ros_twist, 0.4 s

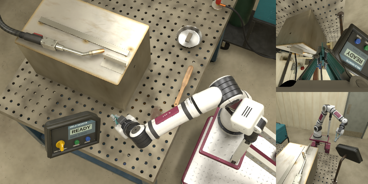R 712 319 435, 66 -30 -69, 34 94 -7, 0. Camera 304 742 1976, 22 -34 -91, -90 -43 -6

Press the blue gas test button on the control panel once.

twist: {linear: {x: -0.007, y: 0.213, z: -0.011}, angular: {x: -0.17, y: -0.61, z: -0.24}}
gripper: {position: 0.000}
